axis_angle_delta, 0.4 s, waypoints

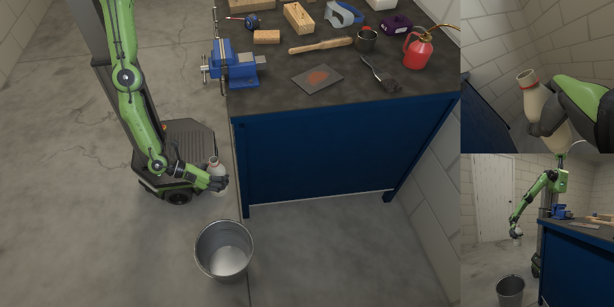R 301 -576 755, 74 41 -54, 50 -86 4, 46, tips 15 13 123, 21 72 124, 4 77 125, -13 80 122. Camera 346 -1205 1644, -1 62 -78, 99 -9 -8

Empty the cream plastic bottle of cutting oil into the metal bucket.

position: 0.0 0.0 -4.4; rotation: 0.37 -0.11 0.92 0.7; gripper: 3.0; thumb: 0.2 3.4 -0.8; index: -0.1 -1.9 -0.4; middle: 0.0 -1.2 -0.3; ring: 0.1 -0.7 -0.1
